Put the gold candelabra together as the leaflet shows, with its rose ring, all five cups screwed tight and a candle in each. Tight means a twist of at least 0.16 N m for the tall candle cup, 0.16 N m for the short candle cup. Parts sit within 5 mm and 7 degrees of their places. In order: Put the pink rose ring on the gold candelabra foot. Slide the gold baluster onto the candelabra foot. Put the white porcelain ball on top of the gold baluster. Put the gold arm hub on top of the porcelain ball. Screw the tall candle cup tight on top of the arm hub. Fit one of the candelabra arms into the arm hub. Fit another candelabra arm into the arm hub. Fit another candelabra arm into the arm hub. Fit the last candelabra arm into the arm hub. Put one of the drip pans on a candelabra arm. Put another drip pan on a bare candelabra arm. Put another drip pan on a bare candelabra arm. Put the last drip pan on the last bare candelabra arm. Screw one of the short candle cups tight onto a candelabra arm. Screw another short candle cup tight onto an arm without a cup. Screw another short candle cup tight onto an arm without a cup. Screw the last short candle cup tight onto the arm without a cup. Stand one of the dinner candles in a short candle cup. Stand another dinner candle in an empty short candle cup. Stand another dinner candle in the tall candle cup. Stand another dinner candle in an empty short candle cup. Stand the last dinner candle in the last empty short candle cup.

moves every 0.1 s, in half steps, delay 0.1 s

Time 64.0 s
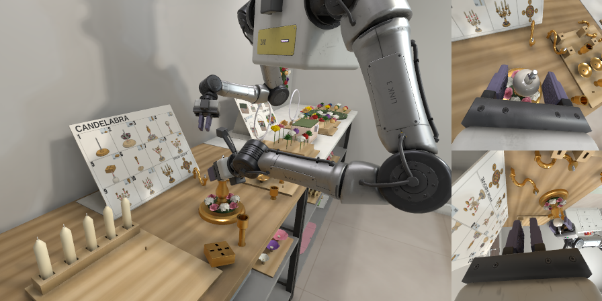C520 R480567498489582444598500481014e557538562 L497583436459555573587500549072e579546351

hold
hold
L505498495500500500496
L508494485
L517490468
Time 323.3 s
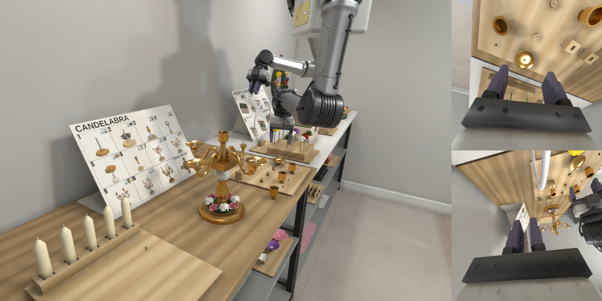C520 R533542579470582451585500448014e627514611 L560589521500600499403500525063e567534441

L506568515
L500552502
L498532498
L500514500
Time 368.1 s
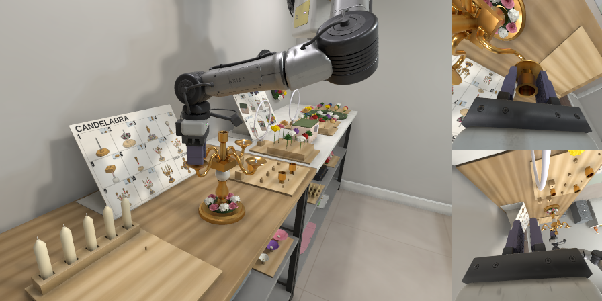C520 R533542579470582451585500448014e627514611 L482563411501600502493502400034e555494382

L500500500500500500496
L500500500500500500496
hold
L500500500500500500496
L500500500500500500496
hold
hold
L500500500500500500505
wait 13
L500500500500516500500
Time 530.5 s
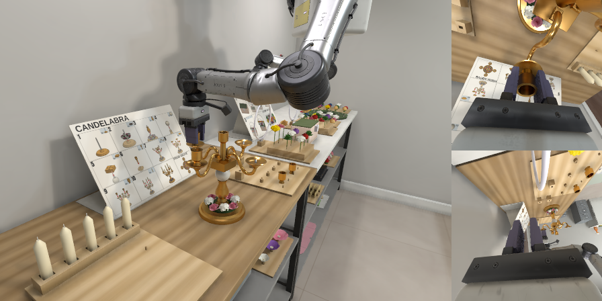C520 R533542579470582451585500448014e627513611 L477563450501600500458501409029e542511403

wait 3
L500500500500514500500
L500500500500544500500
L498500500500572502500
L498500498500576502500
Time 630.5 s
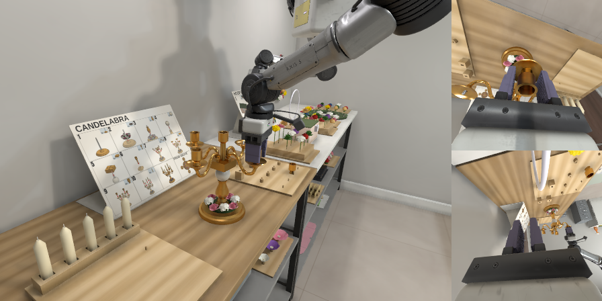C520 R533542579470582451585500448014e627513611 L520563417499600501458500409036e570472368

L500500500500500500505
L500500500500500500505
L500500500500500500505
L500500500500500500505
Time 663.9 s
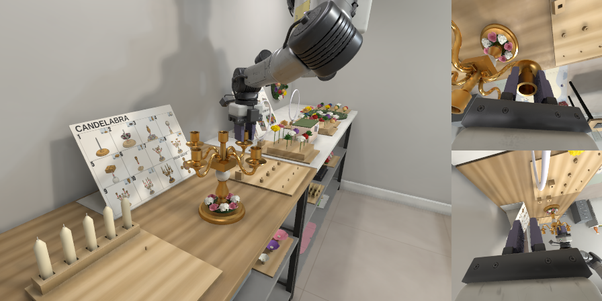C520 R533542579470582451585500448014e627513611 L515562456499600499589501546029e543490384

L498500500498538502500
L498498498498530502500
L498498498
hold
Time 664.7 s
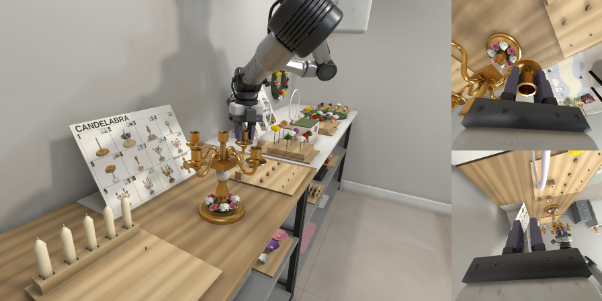C520 R533542579470582451585500448014e627513611 L515562455499600499596502527029e533482384

hold
L500500500
hold
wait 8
L500500500500494500500
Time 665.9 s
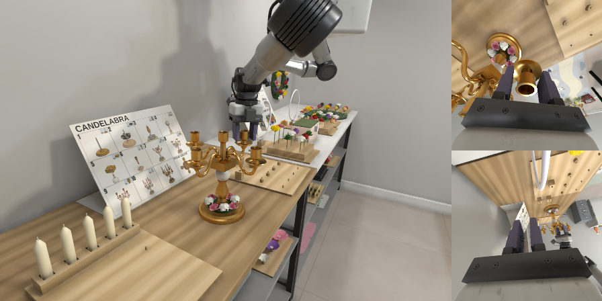C520 R533542579470582451585500448014e627513611 L515562455499600498596502527045e533482384

L500500500500472500500
L500500500500448500500
L500500500502436502500
L500500498502434502500
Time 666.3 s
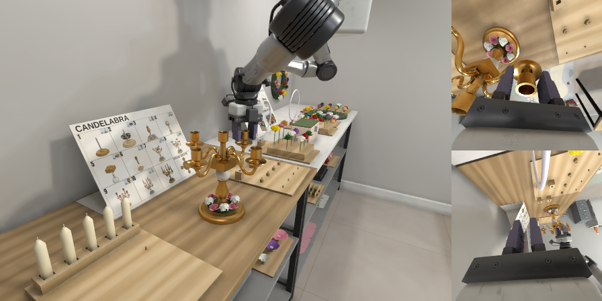C520 R533542579470582451585500448014e627513611 L515562455499600498584502554045e535484384

L500500498500434502500
L500500500500436500500
L500500502502436500500
L500500500502434502500
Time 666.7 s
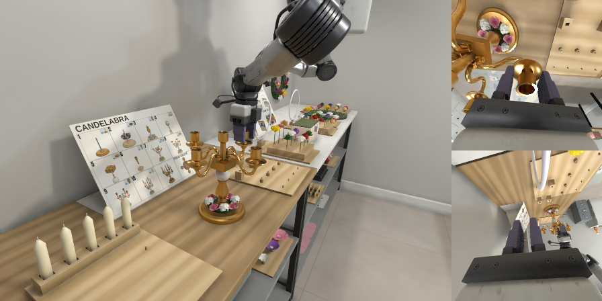C520 R533542579470582451585500448014e627513611 L515562455499600498551502586045e538486383

L500500498500434502500
L500500500500434502500
L500500502502436502500
L502500500502436500500
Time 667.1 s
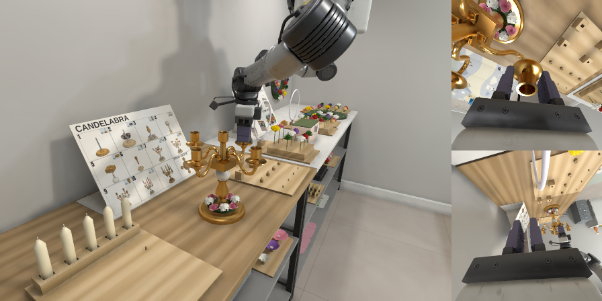C520 R533542579470582451585500448014e627513611 L515562455498600498506502600045e541488383

L500500500500434500500
L498500500500434502500
L500500502502434502500
L502500500502436500500
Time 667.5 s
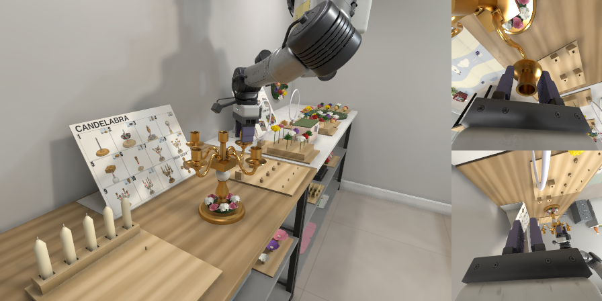C520 R533542579470582451585500448014e627513611 L515562455498600498461501592045e544491384

L500500500500436500500
L500500500500434502500
L500500500500434502500
L500500500502434502500
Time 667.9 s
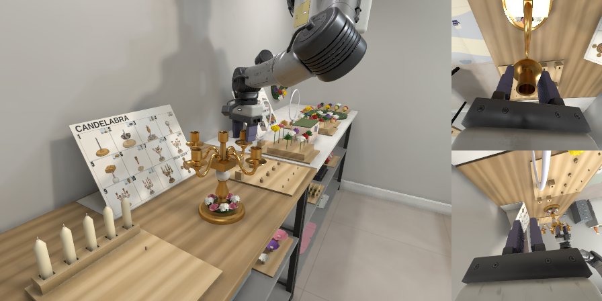C520 R533542579470582451585500448014e627513611 L515562455499600498424500565045e547494384

L498500500502436502500
L500500500502436500500
L502500500500436500500
L500500500500434500500
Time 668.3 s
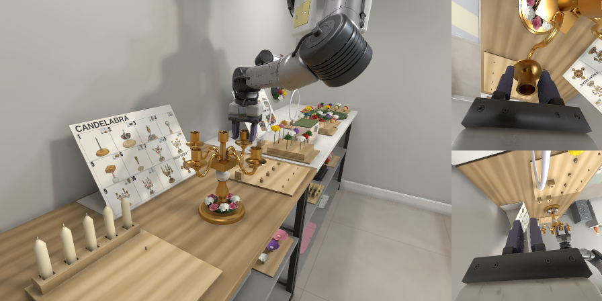C520 R533542579470582451585500448014e627513611 L515562455499600498403499524045e551496385

L500500500500434502500
L500502500502434502500
L500500500502442502500
L500500500500464500500
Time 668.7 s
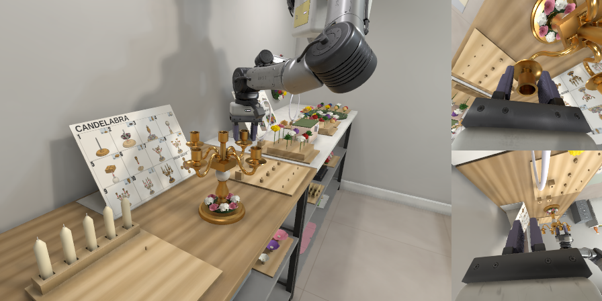C520 R533542579470582451585500448014e627513611 L515562455499600498402498479045e554499386

L500500500500486500500
hold
hold
hold
hold
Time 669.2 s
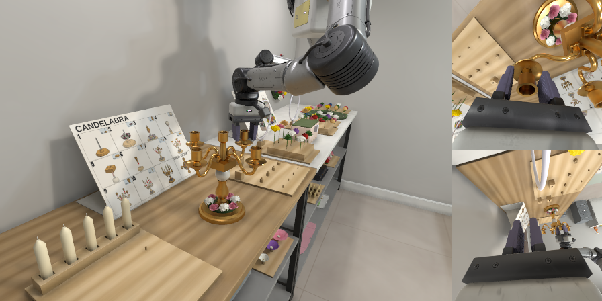C520 R533542579470582451585500448014e627513611 L515562455499600498404498473045e555500386

hold
L500500500500500500496
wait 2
L500500500500500500496
L500500500500500500496
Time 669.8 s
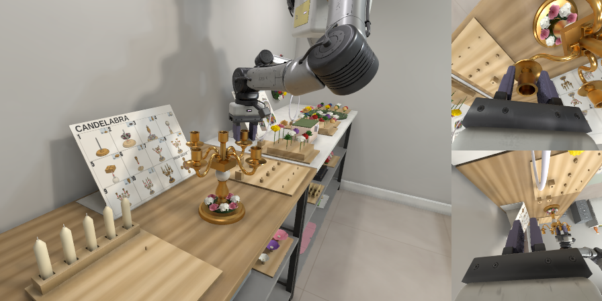C520 R533542579470582451585500448014e627513611 L515562455499600498404498473039e555500386

L500500500500500500496
L500500500500500500496
L500500500500500500496
L500500500500500500496
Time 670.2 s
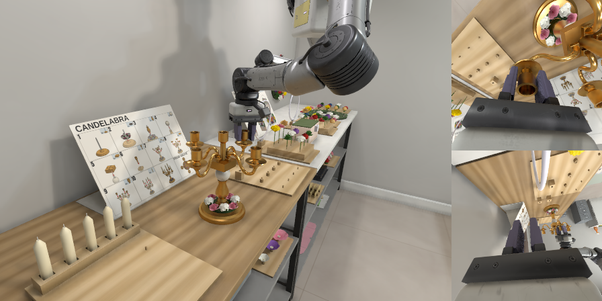C520 R533542579470582451585500448014e627513611 L515562455499600498404498473031e555500386

L500500500500500500496
hold
L500500500500500500496
L500500500500500500496
hold
hold
hold
L500500500500500500505
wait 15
L500500500500508500500
L500500500498536500500
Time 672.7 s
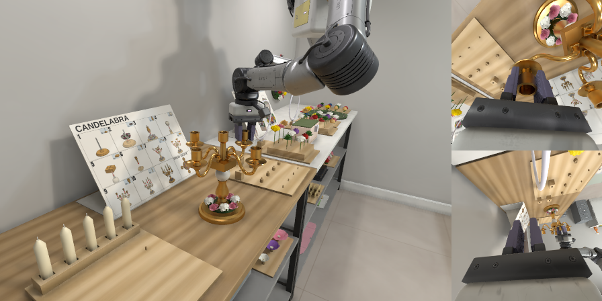C520 R533542579470582451585500448014e627513611 L515562455499600498403499474029e555499386

L500500500498566500500
L498500500498582500500
L498500500498584498500
L500500500498584498500
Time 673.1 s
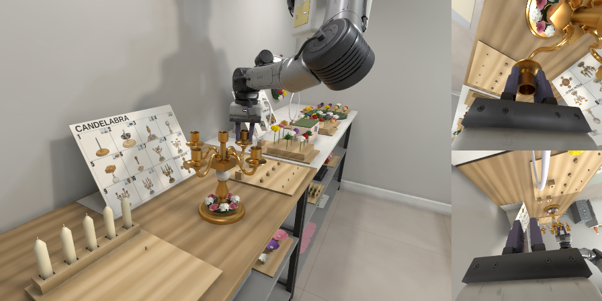C520 R533542579470582451585500448014e627513611 L515562455499600498403499525029e550496385

L500500500498584498500
L500500500498586498500
L500500500500586498500
L500500500500584500500
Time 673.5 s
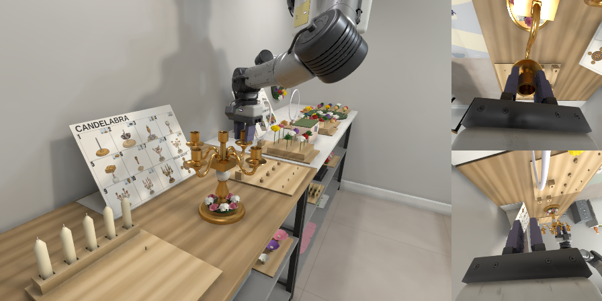C520 R533542579470582451585500448014e627513611 L515562455499600498435501576029e546493384

L500500500498584500500
L500500500498584500500
L500500500498584498500
L500500500498584498500
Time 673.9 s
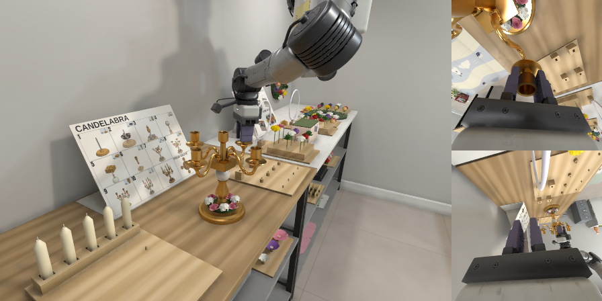C520 R533542579470582451585500448014e627513611 L515562455498600498488501599029e543490383

L500500500498584498500
L500500500498584500500
L500500500498584500500
L500498500498586500500
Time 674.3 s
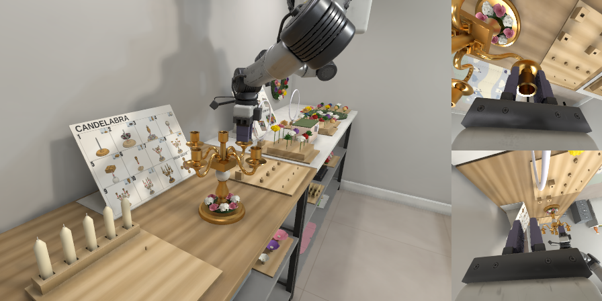C520 R533542579470582451585500448014e627513611 L515563455499600499546502589029e539487383

L500498500498586500500
L500498500496584499500
L498498500496584499500
L498498500498576500500
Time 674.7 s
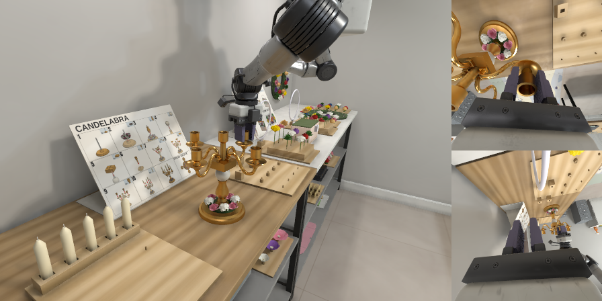C520 R533542579470582451585500448014e627513611 L515563456499600499588501547029e535483384

L500498498498548500500
L500500498498518502500
hold
hold
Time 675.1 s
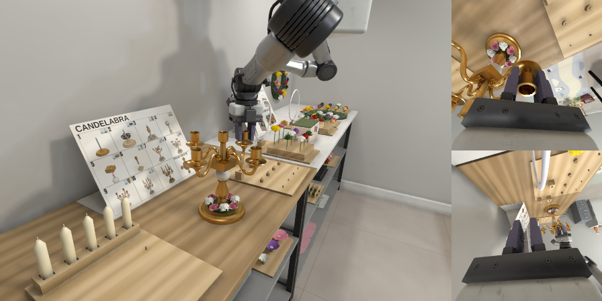C520 R533542579470582451585500448014e627513611 L515563456499600499596501527029e534482384

L500500500500500500516
hold
hold
hold
hold
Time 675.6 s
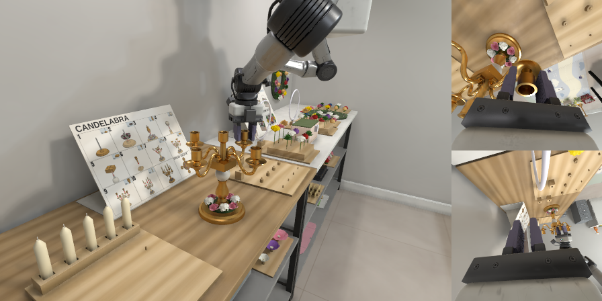C520 R533542579470582451585500448014e627513611 L515563455499600499596501527045e533482384

hold
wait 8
L500500500500494500500
L500500500500472500500
L500500500500448500500
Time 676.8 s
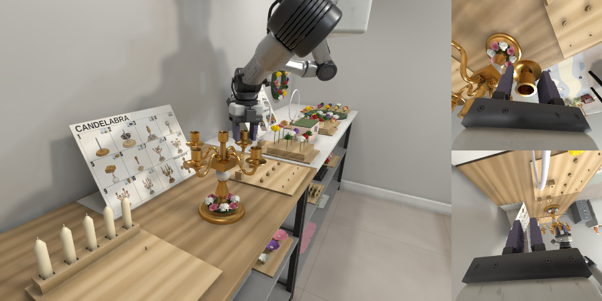C520 R533542579470582451585500448014e627513611 L515563456499600499595501530045e534483384

L500500498502436502500
L500500498502434502500
L500500498500434502500
L498500500500436500500
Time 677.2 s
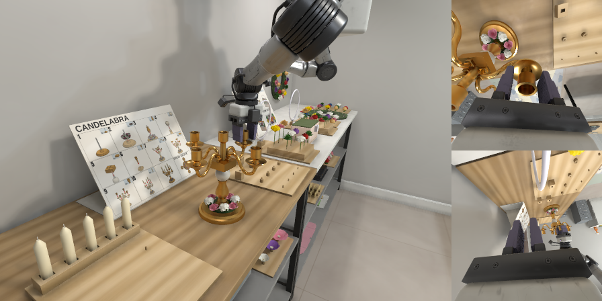C520 R533542579470582451585500448014e627513611 L515563455499600499573502568045e537485383

L500500502502436500500
L500500500502434502500
L500500500500434502500
L500500500500434502500
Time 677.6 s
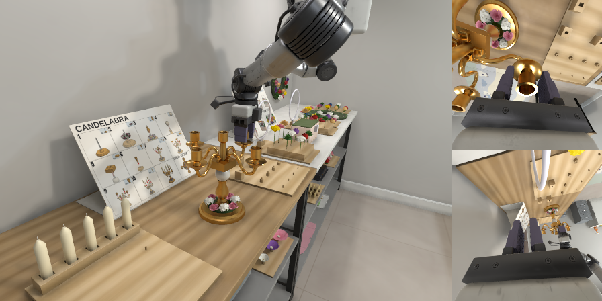C520 R533542579470582451585500448014e627513611 L515563455498600499534502594045e540487383

L500500500502436502500
L502500500502436500500
L500500500500434500500
L498500502500434502500
